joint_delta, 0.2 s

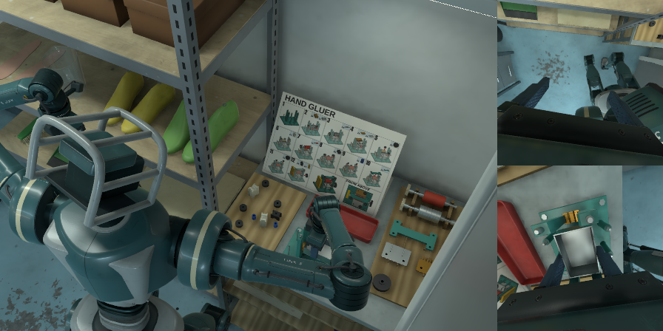R joints 43 96 -66 118 -97 67 -55, 307 -447 93, 0 0 -100, -98 21 0, 58. L joints 130 60 -75 129 -40 112 -118, 229 221 432, 0 0 -100, -34 -94 0, 110. Torso joints 385. Base. Camera -451 -490 1421, 59 20 -79, 29 -96 -2

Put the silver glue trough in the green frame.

R496497497497495494502496 B500500500
